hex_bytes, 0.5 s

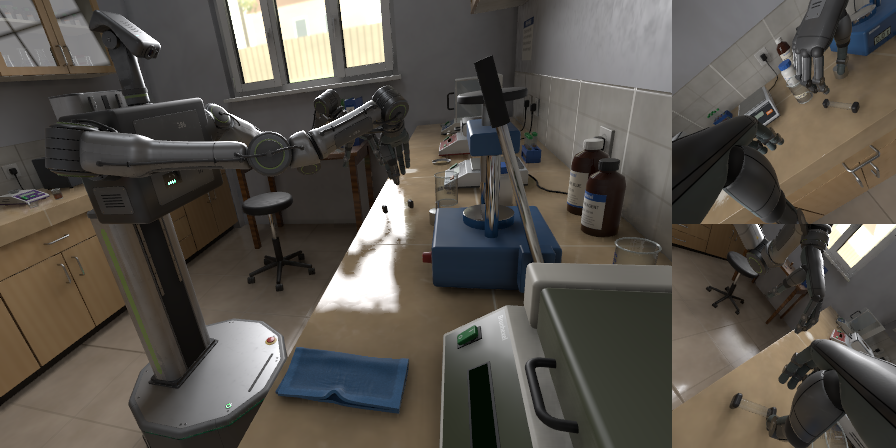R 140 297 1067, 14 99 0, 1 0 100, 50, tips 18 22 148, 25 89 149, 5 90 149, -15 90 145, -32 92 130. L 62 292 1286, 0 100 0, -96 0 29, 114, tips 18 13 147, 25 -124 148, 5 -124 149, -15 -125 145, -33 -123 122. Camera 409, -5 37 93, 99 13 0

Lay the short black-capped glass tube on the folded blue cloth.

8478059DF80080080090A8008008008008008008008008008008008008008008008018019E8800800800000800800800800800800800800800800800800800800800
